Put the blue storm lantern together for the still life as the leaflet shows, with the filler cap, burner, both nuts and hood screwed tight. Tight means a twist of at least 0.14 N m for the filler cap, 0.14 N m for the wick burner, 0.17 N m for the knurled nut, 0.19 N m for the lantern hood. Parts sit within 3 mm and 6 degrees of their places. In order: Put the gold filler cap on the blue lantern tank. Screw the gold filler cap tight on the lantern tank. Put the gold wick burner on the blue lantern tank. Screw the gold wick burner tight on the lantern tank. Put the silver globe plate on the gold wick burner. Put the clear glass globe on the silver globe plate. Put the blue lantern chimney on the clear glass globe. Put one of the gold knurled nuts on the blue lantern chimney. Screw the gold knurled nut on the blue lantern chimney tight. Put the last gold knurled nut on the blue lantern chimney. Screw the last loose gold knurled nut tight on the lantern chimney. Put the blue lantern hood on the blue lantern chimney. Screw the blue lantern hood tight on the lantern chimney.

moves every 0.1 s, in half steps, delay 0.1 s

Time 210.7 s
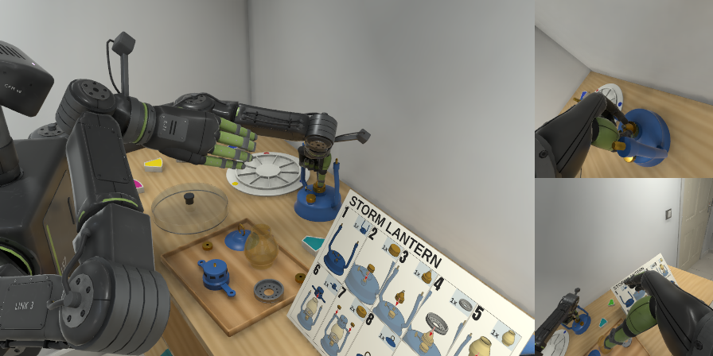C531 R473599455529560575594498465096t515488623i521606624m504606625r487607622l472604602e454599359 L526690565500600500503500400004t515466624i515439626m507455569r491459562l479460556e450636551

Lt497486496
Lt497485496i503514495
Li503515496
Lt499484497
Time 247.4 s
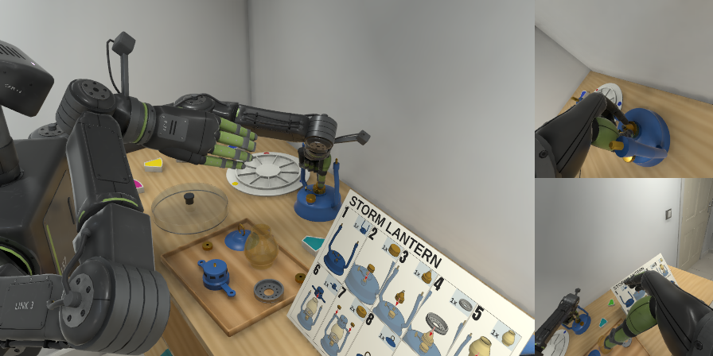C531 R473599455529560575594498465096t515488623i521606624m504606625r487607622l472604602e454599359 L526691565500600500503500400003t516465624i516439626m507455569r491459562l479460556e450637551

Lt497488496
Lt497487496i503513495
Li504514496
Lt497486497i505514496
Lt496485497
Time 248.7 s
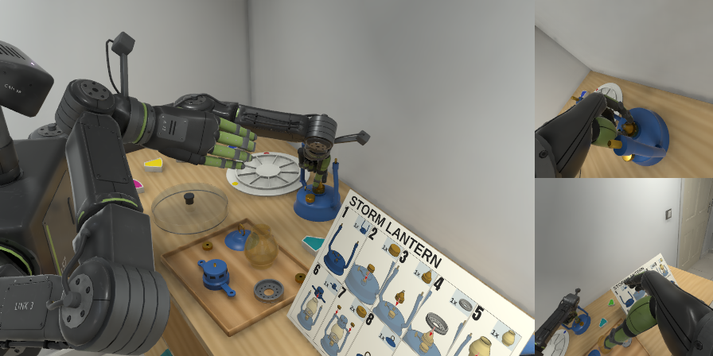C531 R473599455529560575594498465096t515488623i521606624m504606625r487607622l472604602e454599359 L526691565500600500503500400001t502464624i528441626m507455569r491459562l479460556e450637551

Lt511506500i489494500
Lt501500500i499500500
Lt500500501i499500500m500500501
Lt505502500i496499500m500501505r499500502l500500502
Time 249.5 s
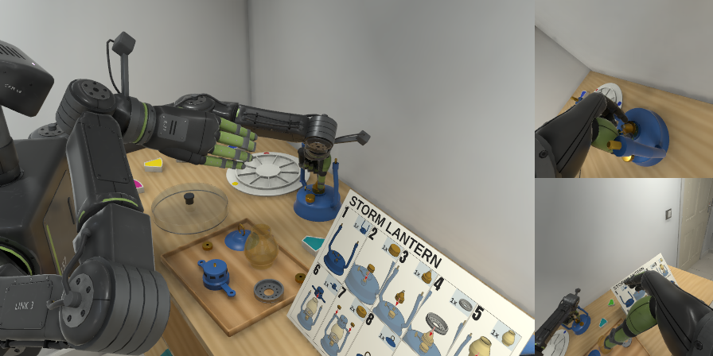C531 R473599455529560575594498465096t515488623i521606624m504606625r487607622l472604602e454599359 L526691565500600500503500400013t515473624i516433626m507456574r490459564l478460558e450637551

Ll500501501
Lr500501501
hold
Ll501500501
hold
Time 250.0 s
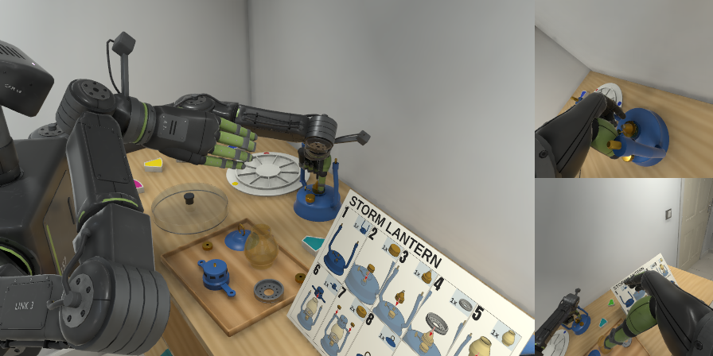C531 R473599455529560575594498465096t515488623i521606624m504606625r487607622l472604602e454599359 L526691565500600500503500400027t515482625i515425626m507456574r490460566l479461559e450637551

hold
L498494499
L498484499e501484498
L500472497e501482496
L498468499
L497472498
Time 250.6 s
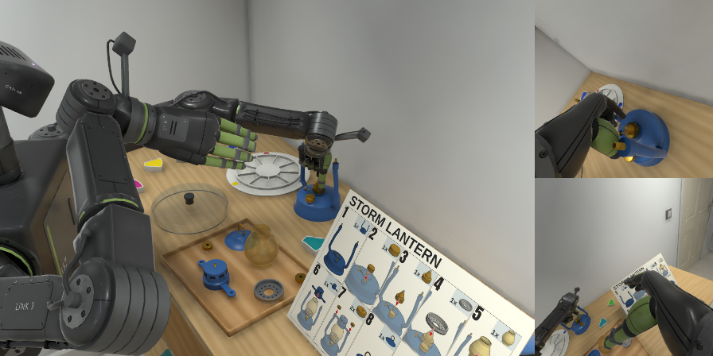C531 R473599455529560575594498465096t515488623i521606624m504606625r487607622l472604602e454599359 L526688565500600500503500400027t515482625i515425626m507456574r490460566l479461560e451634551

L497480500
L500484500
hold
L498494499
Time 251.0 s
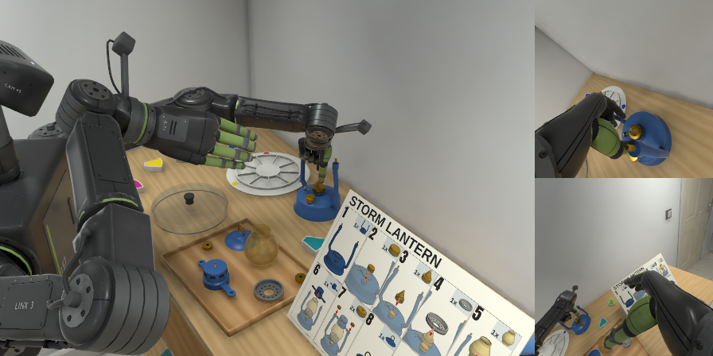C531 R473599455529560575594498465096t515488623i521606624m504606625r487607622l472604602e454599359 L526684565500600500503500400027t515482625i515425626m507456574r490460566l479461560e451632551

hold
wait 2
Lt500504501i501495501m499500506
Lt500513501i503485501m498496523
Lt500523500i506476500m498474543
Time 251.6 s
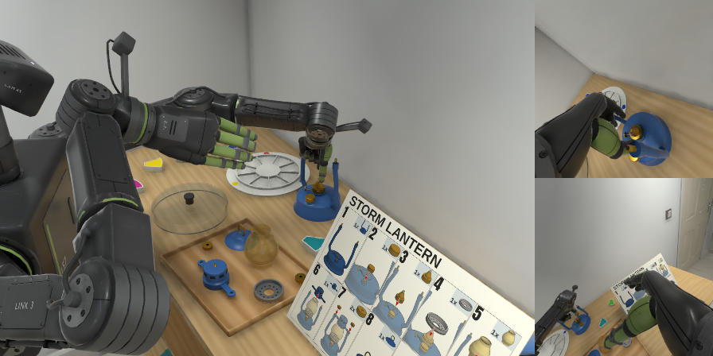C531 R473599455529560575594498465096t515488623i521606624m504606625r487607622l472604602e454599359 L526684565500600500503500400035t514487625i516418627m505457583r490460566l479461560e451632551

Lt501525498i506478498m500451542
Li503488498m501443525
Li503494498m501466507
Lm501482500
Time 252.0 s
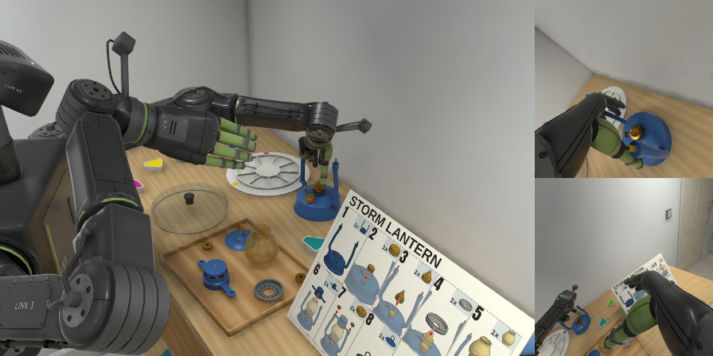C531 R473599455529560575594498465096t515488623i521606624m504606625r487607622l472604602e454599359 L526684565500600500503500400096t515511623i522397625m506400625r490460566l479461560e451632551

hold
Li501497499
hold
hold
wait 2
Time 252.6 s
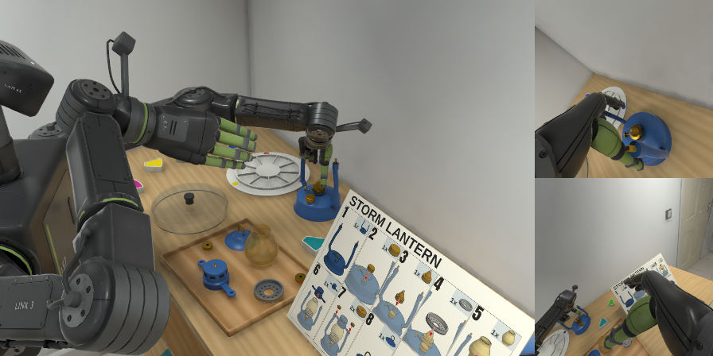C531 R473599455529560575594498465096t515488623i521606624m504606625r487607622l472604602e454599359 L526684565500600500503500400096t515512623i524396625m506394625r490460566l479461560e451632551

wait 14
Lt500488501i500508500m500509500
Lt500484501i500512500m500512500
Lt500486501i500512500m500512500
Lt499488500i500511500m500512500
Lt499487500i500513500m500512500
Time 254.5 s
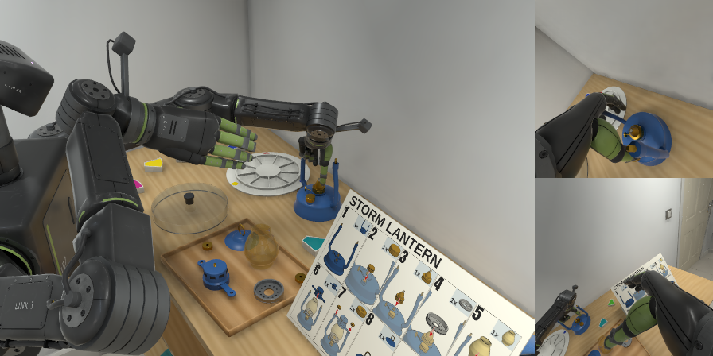C531 R473599455529560575594498465096t515488623i521606624m504606625r487607622l472604602e454599359 L526684565500600500503500400074t516496625i524409625m506406625r490460566l479461560e451632551

Lt500488500i500512500m500512500
Lt500496500i500505500m500511500
Lt500498500i500505500m500505500
Lt500498500m500504500
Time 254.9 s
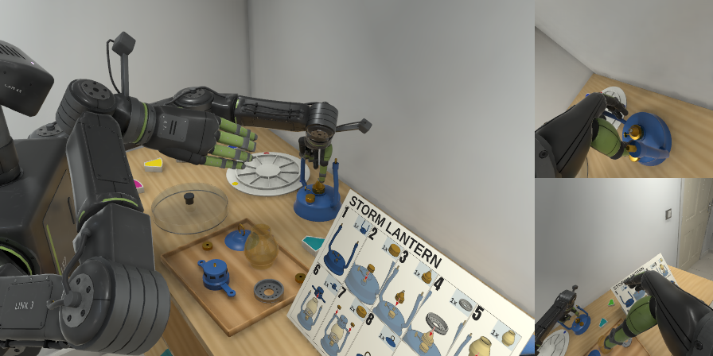C531 R473599455529560575594498465096t515488623i521606624m504606625r487607622l472604602e454599359 L526684565500600500503500400049t515485625i523421625m506421625r490460566l479461560e451632551

Lt500501500i500501500m500501500
Lt500495499i500503499m500504499r500500499l500500499
Lt500498500i500501500m500501500r501500500l500501500
L497504498500496500500t501491499i500504500m500503500r500500499l500500499
L497522498500484500500t500501500i500499500m500499500r500500501l500500501
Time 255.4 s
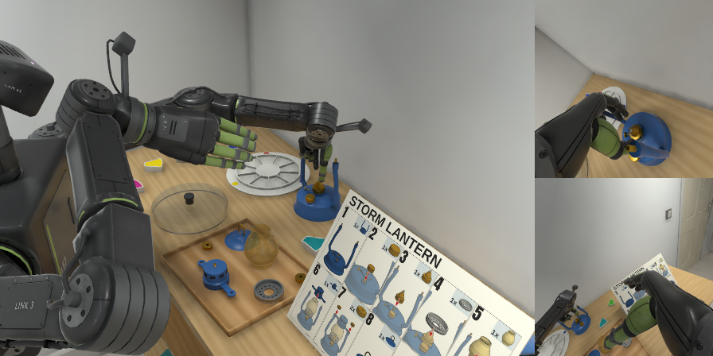C531 R473599455529560575594498465096t515488623i521606624m504606625r487607622l472604602e454599359 L526684565500600500503500400042t515482624i523425625m506425625r490460566l479461559e451632551

L498536499500474500500t500502500i500499500m500499500
L498536499500476500500
L498528499501482498500
L496524499
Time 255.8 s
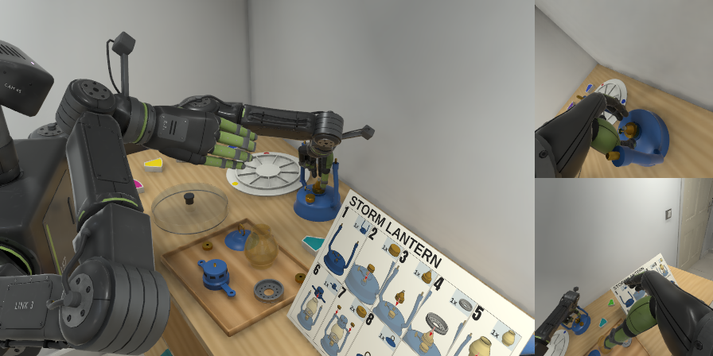C531 R473599455529560575594498465096t515488623i521606624m504606625r487607622l472604602e454599359 L526691565500600500518500402042t515482624i523425625m506424625r490460566l478461560e454636545

L496518499
L496510499500500500500
hold
hold
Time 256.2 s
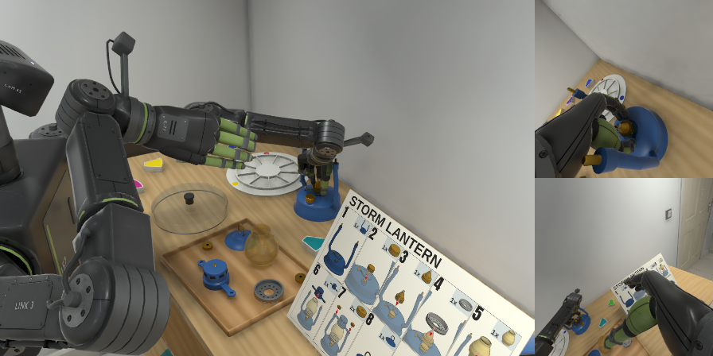C531 R473599455529560575594498465096t515488623i521606624m504606625r487607622l472604602e454599359 L526695565500600500522500402043t515482624i523425625m506424625r490460567l478461560e455639544

Lt500498500i500502500m500502500
Lt500495500i500504500m500504500
Li500504500m500504500
Lt500496500i500504500m500504500
Lt500496500i500504500m500504500
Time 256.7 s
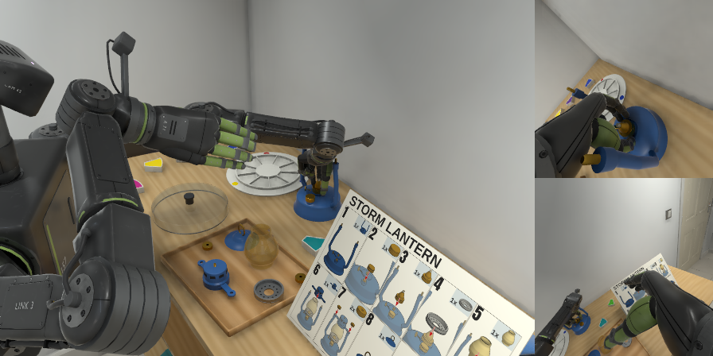C531 R473599455529560575594498465096t515488623i521606624m504606625r487607622l472604602e454599359 L526695565500600500522500402036t515478624i523428625m506428625r490460567l478461560e455639544

Li500504500m500504500
Lt500496500i500504500m500499500
Lt500496500i500504500m500499500
Lt500499500i500501500m500501500
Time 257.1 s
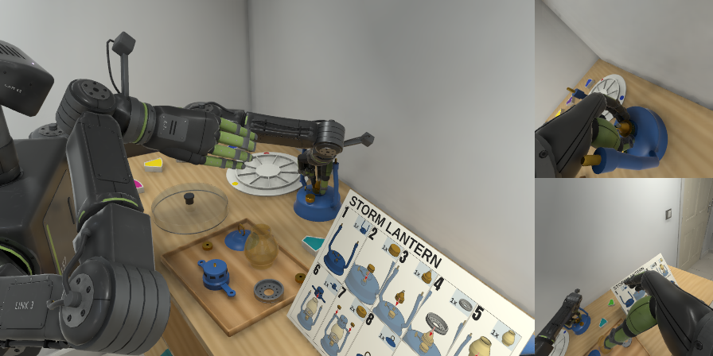C531 R473599455529560575594498465096t515488623i521606624m504606625r487607622l472604602e454599359 L526695565500600500522500402029t515474625i524433625m506429625r490460567l478461560e455639544

Lt501488496i499506498m500507498r500500498l500500498
Lt502476492i498511496m500513496r500500497l501500497
Lt503470489i498515495m500515494r500500497
Lt502472490r500500497l501499497
Lt502473490m499514495r500500497
L497498498t501481494i499509498m499510497r500500497l500500498
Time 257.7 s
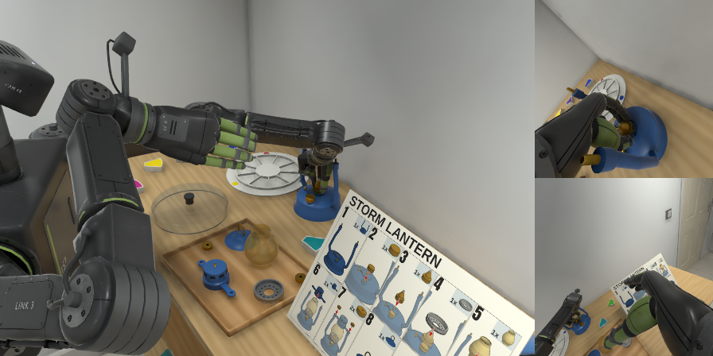C531 R473599455529560575594498465096t515488623i521606624m504606625r487607622l472604602e454599359 L526695565500600500522500402024t516472624i524434625m507431625r490460563l479460557e455639544

L497500498r500500497l500500498
L497504498l500500498
Lt501478493i498511497m500512496r500499497l500499498
L498504499500504500500t502475491i498513496m500513495l500499498
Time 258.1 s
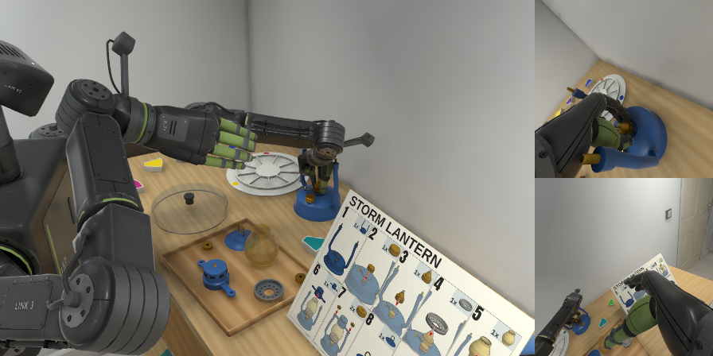C531 R473599455529560575594498465096t515488623i521606624m504606625r487607622l472604602e454599359 L526695565500600500522500402025t516472624i524434625m506431625r490460560l479460554e455639544

L498504499500508500500t502472490i498514496m500515495l500499498
L496504499499512502500r499499498
L496504499499516502500l500499499
L497504500500518500500m499515494r500499499
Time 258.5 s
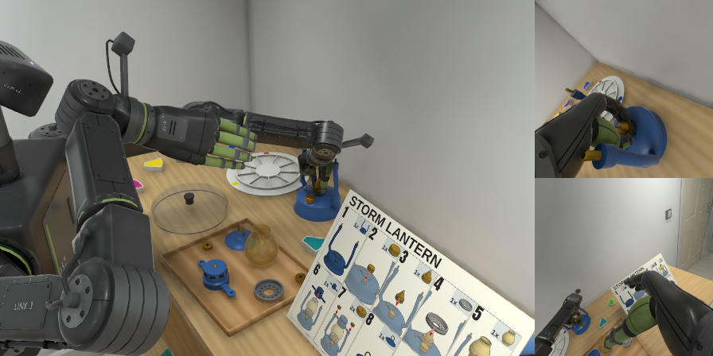C531 R473599455529560575594498465096t515488623i521606624m504606625r487607622l472604602e454599359 L526695565500600500517500401024t516472624i524435625m506431625r490459557l478459551e454639545

L497504500500518500500
L497504500500518500500i497514495r500498499
L497504500500518500500
L497504500500518500500
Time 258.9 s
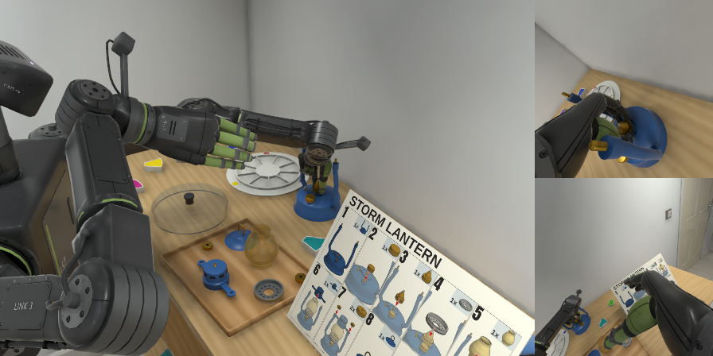C531 R473599455529560575594498465096t515488623i521606624m504606625r487607622l472604602e454599359 L526695565500600500504500400023t518471624i524435625m505432624r490458556l478458551e451639550

L497504500500518500500t499472489m501514495
L497504500500518500500
L497504500500518500500
L497504500500514500500t497472489
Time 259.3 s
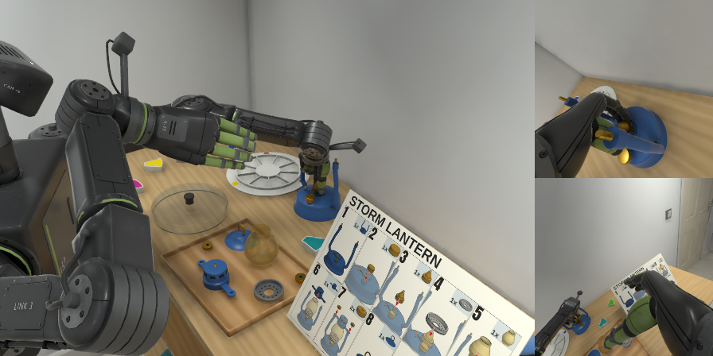C531 R473599455529560575594498465096t515488623i521606624m504606625r487607622l472604602e454599359 L526695565500600500489500401023t518471624i523435625m505432624r490457555l478458551e447638555

L497504500500510500500
L497504500500508500500
L497504500499506502500
L497504500499506502500t495473489
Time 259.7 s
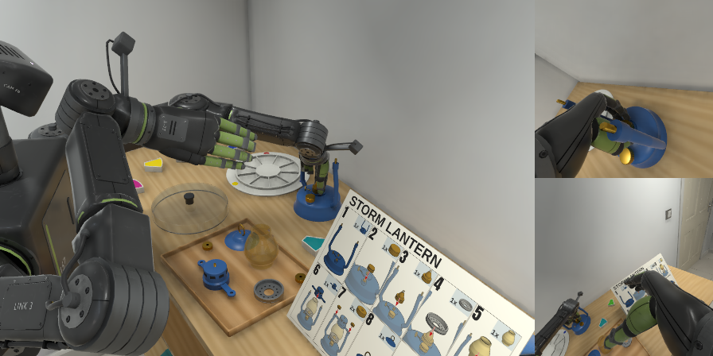C531 R473599455529560575594498465096t515488623i521606624m504606625r487607622l472604602e454599359 L526695565500600500483500401023t519471624i523435625m505432624r490457555l478458551e446638556

L497504500500508500500
hold
L497504500500506500500
L497504500500508500500
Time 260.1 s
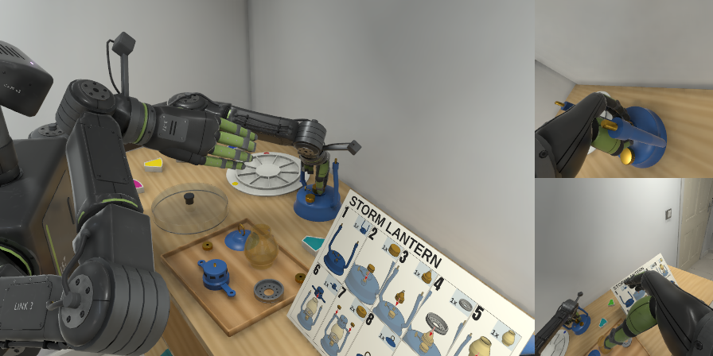C531 R473599455529560575594498465096t515488623i521606624m504606625r487607622l472604602e454599359 L526695565500600500479500402023t518472624i523435625m505432624r490457555l478458551e446638557

L497504500502508501500
L496502502502506501500t495473490i499513496
L493502502500506500500
hold
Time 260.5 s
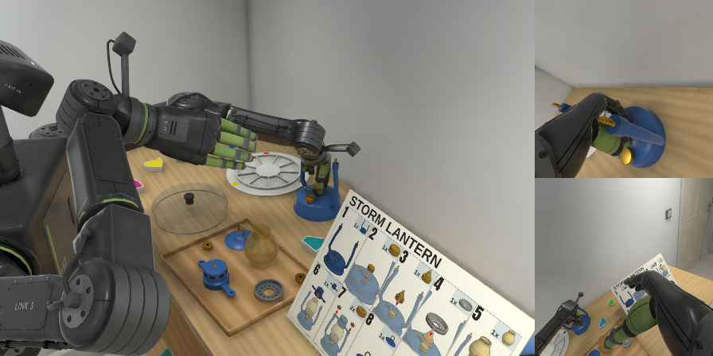C531 R473599455529560575594498465096t515488623i521606624m504606625r487607622l472604602e454599359 L526696565500600500474500403022t517471623i524436624m506431625r490457555l478458551e444638558

L495504504
L496504502502502501500
hold
Lt494474490i498511497
hold
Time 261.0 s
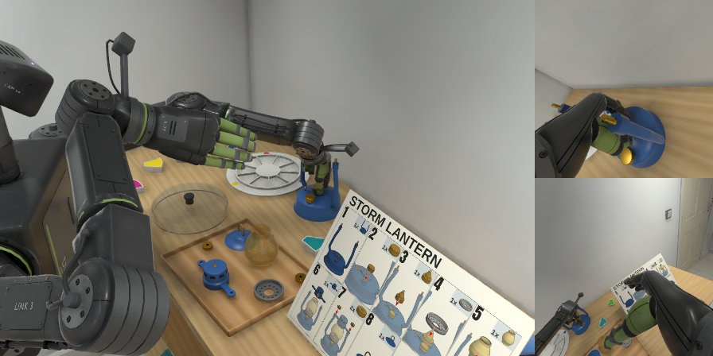C531 R473599455529560575594498465096t515488623i521606624m504606625r487607622l472604602e454599359 L526696565500600500473500404022t517471623i524437624m506431625r490457555l478458551e444638558

L497498500500500500500
hold
hold
hold
hold
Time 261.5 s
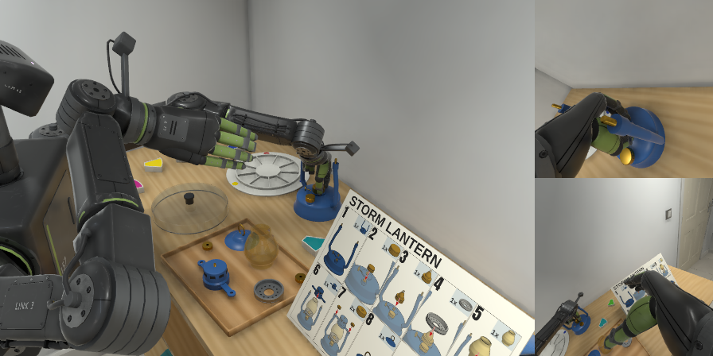C531 R473599455529560575594498465096t515488623i521606624m504606625r487607622l472604602e454599359 L527696565501600499473499404022t516471623i524437625m506431625r490457555l478458551e444638558

L498496499500500500500
hold
Li498510496m500516493
hold
L498496499500500500500
hold
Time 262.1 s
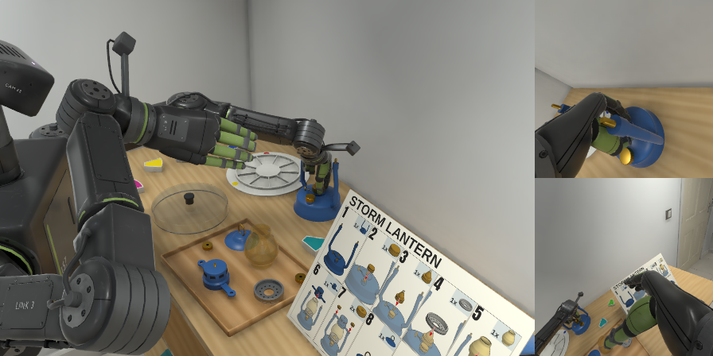C531 R473599455529560575594498465096t515488623i521606624m504606625r487607622l472604602e454599359 L527696564500600498474499403021t515470623i524438624m505431625r490457555l478458551e445638558

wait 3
Lt498487496i499504499m501509497
Lt501500500i500501500m500501500
Lt500502500i500498500m500498500
Lt500504500i500496500m500496500
L497498498t499509500i500490500m500492499r500501502l500501501
Lt500510501i500488501m501493500r500504504l501502505
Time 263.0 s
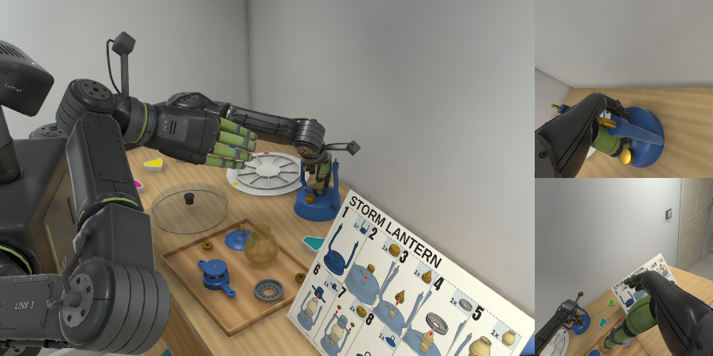C531 R473599455529560575594498465096t515488623i521606624m504606625r487607622l472604602e454599359 L527696564500600499474499404031t515475623i524433625m505425625r490457556l478458551e445638558

Lt500507501i500492501m501499500r500501505l500501503
Lt500502500r500501503l501501505
L497488500502498501500r500499504l500501504
L493474502503492500500r500500504
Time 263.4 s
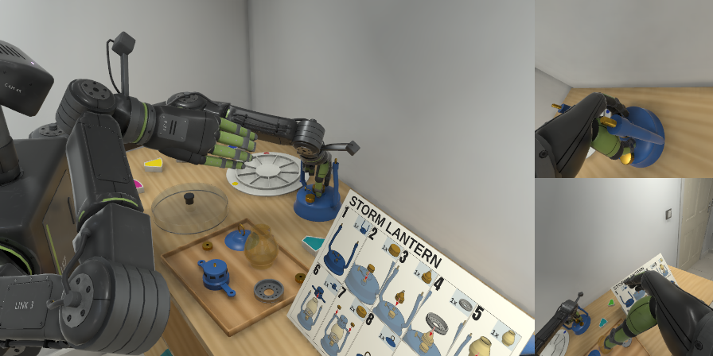C531 R473599455529560575594498465096t515488623i521606624m504606625r487607622l472604602e454599359 L527695565500600499474499403042t515482624i524425625m506424625r490459561l479460557e445638558

L493464502503482500500l500501502
L493464502502474501500r500500502
L497468498500474500500t500500501l501500501
L498470496500476500500r500501501
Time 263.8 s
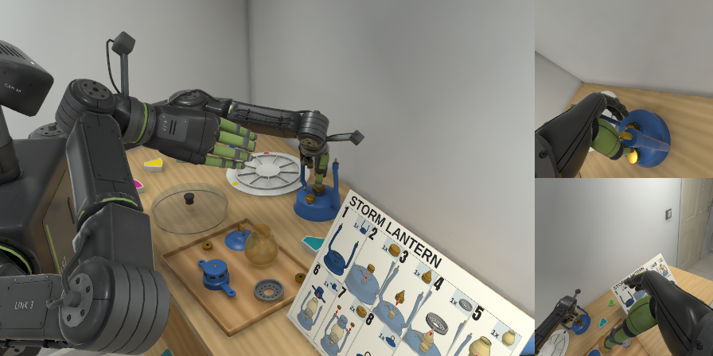C531 R473599455529560575594498465096t515488623i521606624m504606625r487607622l472604602e454599359 L526689565500600500488500401042t515481624i524425625m506424625r490459565l478461559e446636556

L497474498500480500500r500501501
L497478498500484500500
L497484498500488500500
hold
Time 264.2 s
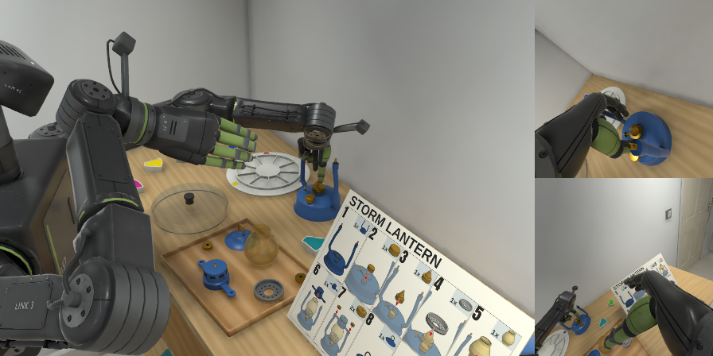C531 R473599455529560575594498465096t515488623i521606624m504606625r487607622l472604602e454599359 L526684565500600500502500400042t515481625i524425625m506424625r490460566l479461559e449634552

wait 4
Lt500501500
hold
L497508498500492500500
L495526496500480500500
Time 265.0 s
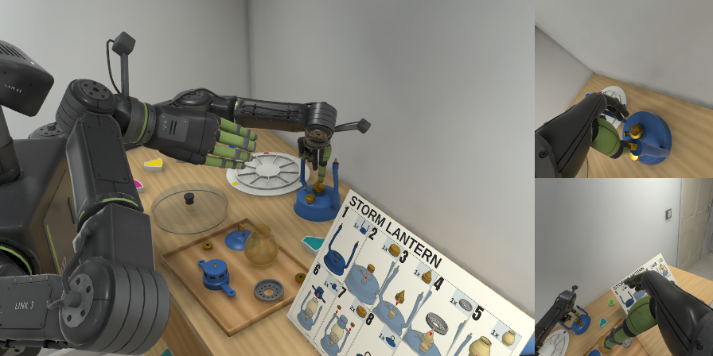C531 R473599455529560575594498465096t515488623i521606624m504606625r487607622l472604602e454599359 L526684565500600500504500400043t515482625i524425625m506424625r490460566l479461559e450634552

L495538496500476500500
L496536499500478500500
L497528500500484500500
L497524500
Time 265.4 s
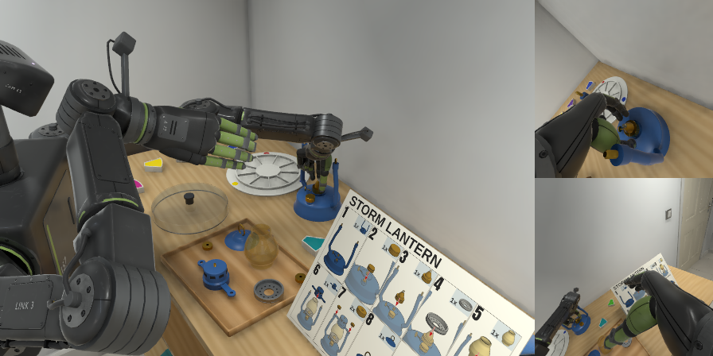C531 R473599455529560575594498465096t515488623i521606624m504606625r487607622l472604602e454599359 L525692565500600499520499402043t515482625i524425625m506424625r490460566l479461559e453638547

L498516499501498498500
L498506499
hold
hold
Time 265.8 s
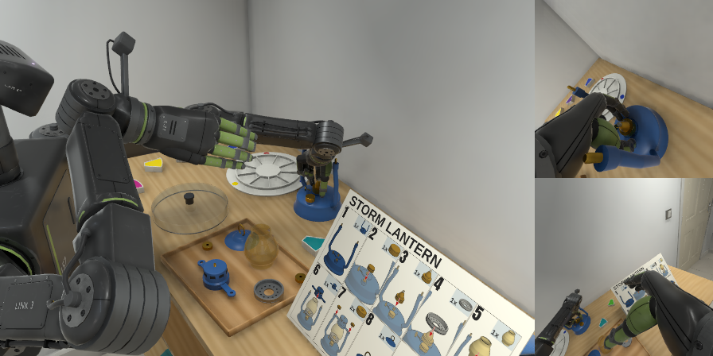C531 R473599455529560575594498465096t515488623i521606624m504606625r487607622l472604602e454599359 L525695565500600500522500403043t515482625i524425625m506424625r490460566l479461559e454640545

Lt500494500i500505500m500505500
hold
Lt500494500i500506500m500505500
Lt500494500i500506500m500505500
Lt500495500i500506500m500505500
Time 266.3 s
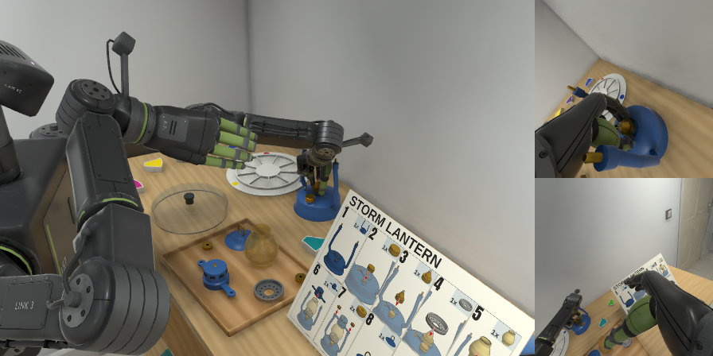C531 R473599455529560575594498465096t515488623i521606624m504606625r487607622l472604602e454599359 L525695565500600500522500403031t515476625i524430626m506430625r490460566l479461559e454640545

Lt500494500i500501500m500500499
Lt501492498i499504499m500503499
L497498498t502481494i498510497m500509497r500500498l500500498
Lt503471489i498516495m500515495r500500497
Lt503470488i498517494m500516494l501500497
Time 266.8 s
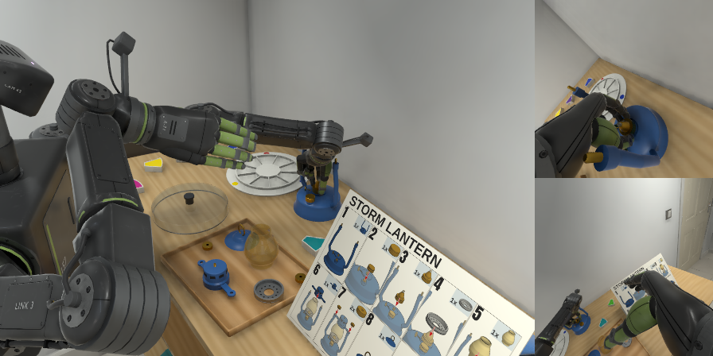C531 R473599455529560575594498465096t515488623i521606624m504606625r487607622l472604602e454599359 L525695565500600500522500402026t515473625i524432626m506431625r490460565l479461559e454640545

Lt503470488i498518494m499516494r500500497
Lr500500497l501499498
Li497517495l500500498
Lm500514494r500500497l500500498
hold
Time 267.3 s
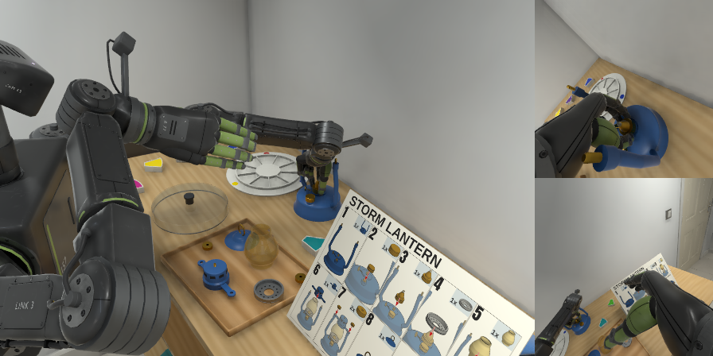C531 R473599455529560575594498465096t515488623i521606624m504606625r487607622l472604602e454599359 L525696565500600500522500403024t515472624i525433625m505433625r490460561l479460555e454640545

Lr500499497l500499498
Lt503473490i498516495m500513495l500499498
Lt502478493i498513496m501510496
L497494500r499499499l500499499
Ll500499499
Li498513497r499499499
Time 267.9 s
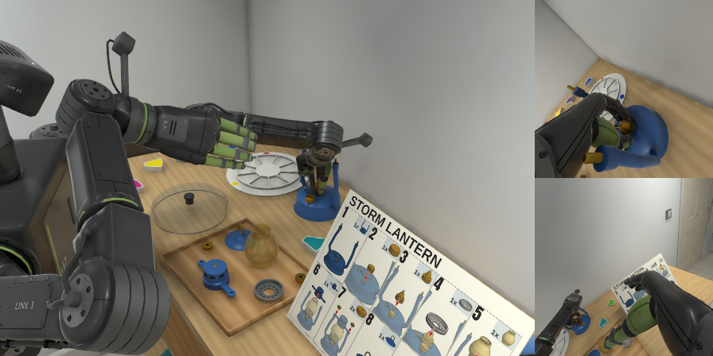C531 R473599455529560575594498465096t515488623i521606624m504606625r487607622l472604602e454599359 L525696565500600500522500403025t515473624i524433625m506433625r490459557l479459552e454640545

Lt502476492r500499499l500499499
Lt503473490i498515496m499512495r500498499
L498496499t503468487i497517494m499514494
L498500499
L498502499t503469488
L498504499
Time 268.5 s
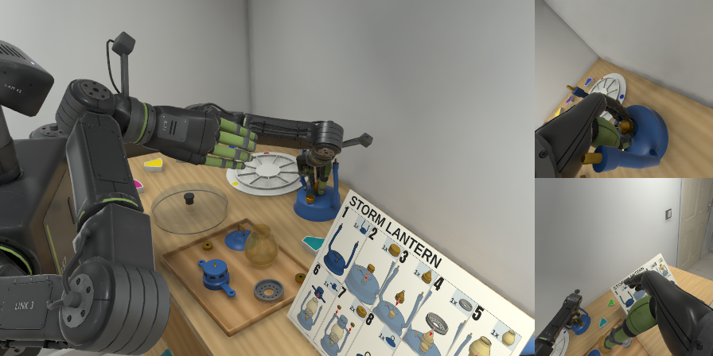C531 R473599455529560575594498465096t515488623i521606624m504606625r487607622l472604602e454599359 L525696565500600500522500403024t514472624i524433625m505433625r490457556l478458551e454640545

L498506499500504500500
L497508498500508500500
L497508498499512502500
L498506499499516502500
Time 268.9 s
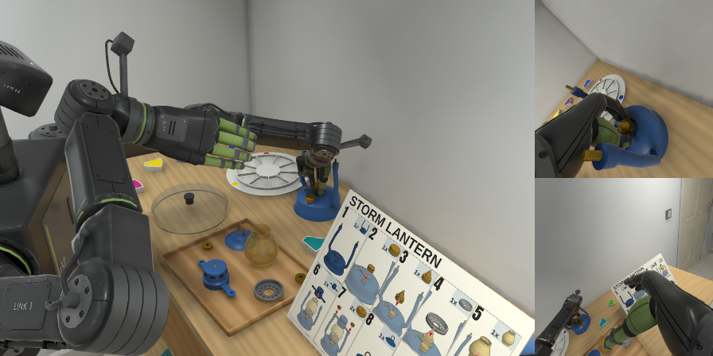C531 R473599455529560575594498465096t515488623i521606624m504606625r487607622l472604602e454599359 L525696565501600501518500402023t515472624i523433625m505434624r490457556l478458551e453641546

L498506499499518502500
L498508499499520502500m501511496
L498508499497516500500
L498506499498512499500
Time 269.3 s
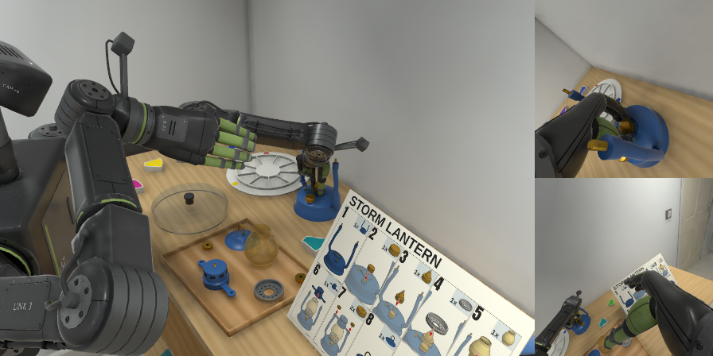C531 R473599455529560575594498465096t515488623i521606624m504606625r487607622l472604602e454599359 L525696565500600501507501400023t517472624i523433625m505435624r490457556l478458551e451641550

L501506498500510500500t499469488
L501508498499508502500
L501508498497508500500
L501506498498508499500
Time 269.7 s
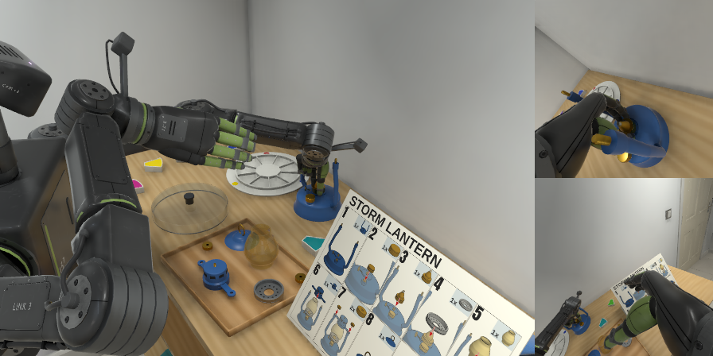C531 R473599455529560575594498465096t515488623i521606624m504606625r487607622l472604602e454599359 L525696565500600501502501400023t518472624i523433625m506435624r490457556l478458551e450641551

L501506498500508500500t497469488
L501506498499508502500
L501506498497508500500
L500498500500498500500
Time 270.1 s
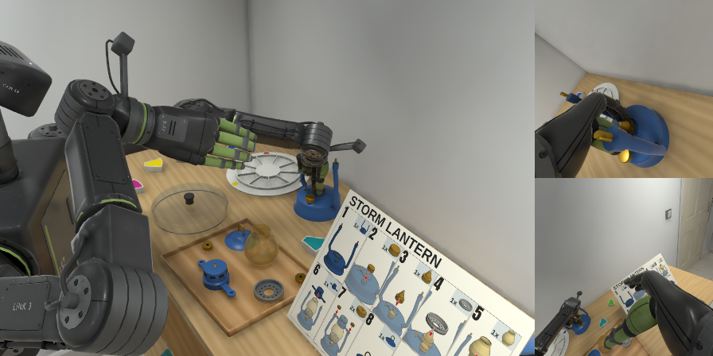C531 R473599455529560575594498465096t515488623i521606624m504606625r487607622l472604602e454599359 L525696565500600500497500400024t517472624i523433625m506435624r490457556l478458551e449641553

hold
hold
hold
hold
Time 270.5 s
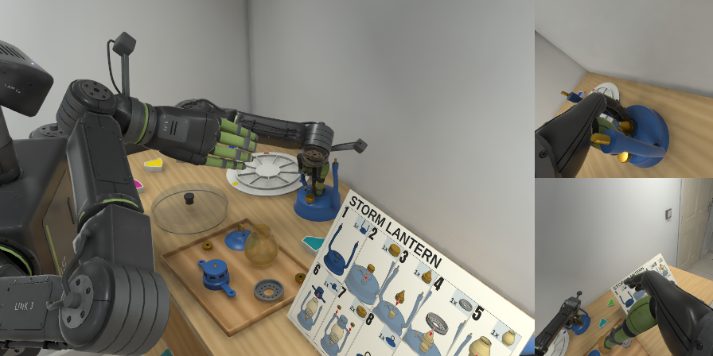C531 R473599455529560575594498465096t515488623i521606624m504606625r487607622l472604602e454599359 L525696565500600501500501400024t516472624i523433625m506434624r490457556l478458551e449641552

L498500499500490500500
L498500499500480500500t498469487m500511496
L497498500498480499500
L496496499498482499500
